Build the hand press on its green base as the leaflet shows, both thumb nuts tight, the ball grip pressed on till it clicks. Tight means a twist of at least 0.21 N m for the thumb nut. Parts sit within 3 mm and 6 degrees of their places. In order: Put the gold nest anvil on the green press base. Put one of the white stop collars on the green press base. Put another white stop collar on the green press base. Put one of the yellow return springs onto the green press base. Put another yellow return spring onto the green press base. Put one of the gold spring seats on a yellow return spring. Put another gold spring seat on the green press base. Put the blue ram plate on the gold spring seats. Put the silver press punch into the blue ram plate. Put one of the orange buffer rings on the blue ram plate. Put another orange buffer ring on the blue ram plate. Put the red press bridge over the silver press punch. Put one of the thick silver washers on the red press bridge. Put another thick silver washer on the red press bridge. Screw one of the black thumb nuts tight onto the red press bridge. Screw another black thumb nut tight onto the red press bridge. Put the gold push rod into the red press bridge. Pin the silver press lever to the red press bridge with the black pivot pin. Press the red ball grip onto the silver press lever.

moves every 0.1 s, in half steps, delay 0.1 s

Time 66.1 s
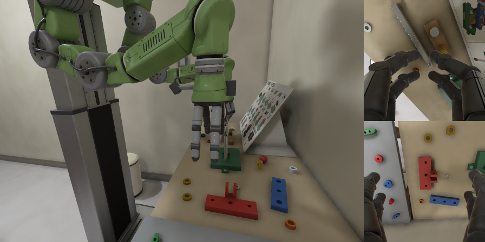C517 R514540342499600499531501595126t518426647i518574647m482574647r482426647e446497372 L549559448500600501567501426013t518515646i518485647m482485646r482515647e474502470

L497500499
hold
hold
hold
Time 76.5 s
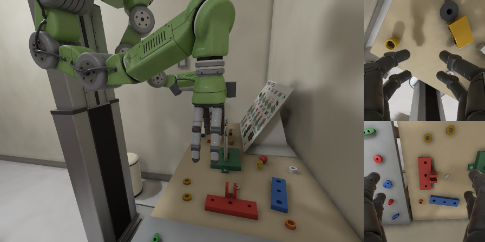C517 R514541342499600499531501595126t518426647i518574647m482574647r482426647e446498372 L541572500499600500529500404042t518529647i518471647m482471646r482528647e468507477

L504498500500474500500t500505500i500495500m500494500r500506500
L512496501500448500500t500507500i500493500m500493500r500508500
L516494501500428500500
L515494499500422500500
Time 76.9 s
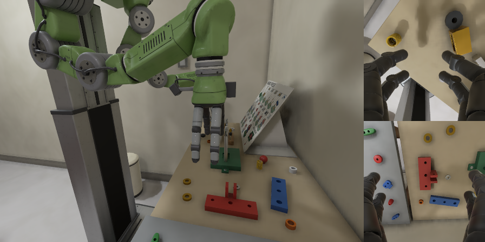C517 R514541342499600499531501595126t518426647i518574647m482574647r482426647e446498372 L543572500499600500551500414052t518534647i518466647m482466646r482534647e469508478

L514492497500418500500r500501500
L514492497500418500500
L513494495500418500500
L513494494502418499500
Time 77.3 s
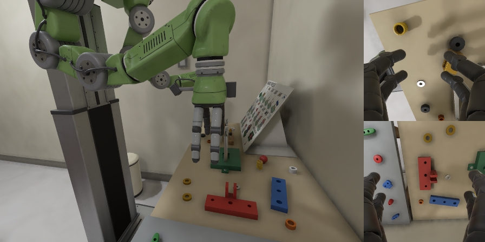C517 R514541342499600499531501595126t518426647i518574647m482574647r482426647e446498372 L547571500499600499590500456056t518536646i518464647m482465646r482536647e472509479

L511494490502418499500
L510494488499418498500
L512494487499418498500
L511494486500416500500
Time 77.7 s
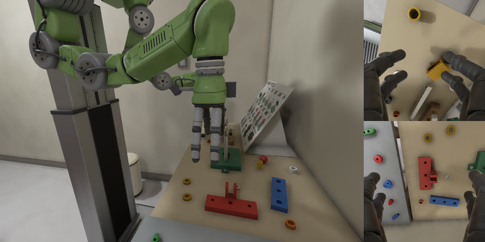C517 R514541342499600499531501595126t518426647i518574647m482574647r482426647e446498372 L549570499500600500599500513056t518536646i518464647m482464646r482536647e474511479

L512494483500418500500
L512496485500422500500
L511504486500436500500
L506514490500454500500
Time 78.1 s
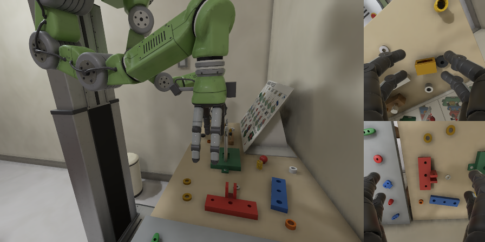C517 R514541342499600499531501595126t518426647i518574647m482574647r482426647e446498372 L552569496500600500576500565056t518536646i518464647m482464646r482536647e476512478

L502512495500476500500
hold
hold
hold
